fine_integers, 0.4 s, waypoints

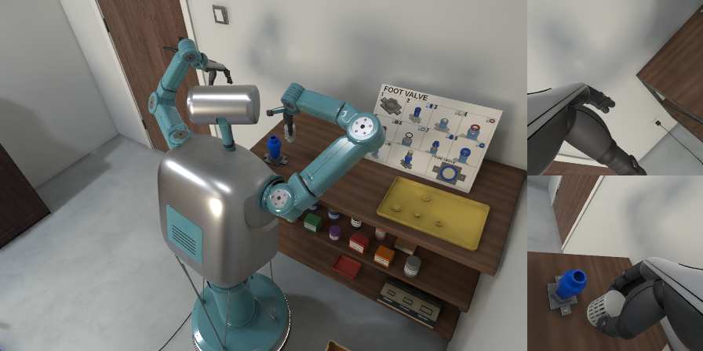R 437 -3 193, 0 -1 -100, 73 69 -1, 34, tips 14 21 124, 24 70 125, 6 70 125. L 440 368 261, 0 0 -100, -100 0 0, 96, tips 15 12 123, 21 -106 124, 4 -106 125. Base. Camera -436 -739 999, 51 54 -67, 66 -75 -10
43702,-284,19293,12408,28851,-169,3415,1438,2092,12426,2359,6997,12546,615,7017,12544,43963,36825,26141,-22208,22211,12,9600,1513,1196,12310,2121,-10565,12424,412,-10619,12530,0,0,0

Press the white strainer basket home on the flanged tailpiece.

43149,8095,18169,9987,29802,36,1918,1635,4767,11641,2168,5558,12156,581,5666,12116,43952,36834,26142,-22210,22222,-9,9600,1513,1196,12310,2121,-10565,12425,412,-10619,12530,2,3,0
